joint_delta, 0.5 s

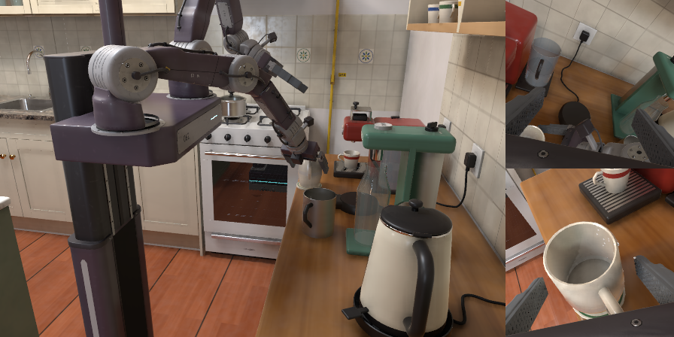R joints -54 88 50 97 13 70, 403 379 78, 22 68 -70, 95 -31 0, 110. L joints 68 16 144 86 59 40, 364 347 355, 84 -21 -50, -9 -96 26, 110. Torso joints 880. Camera 474 -910 535, -19 92 -34, 98 20 0

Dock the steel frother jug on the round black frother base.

R543285886929590035501 L498500500500499498500
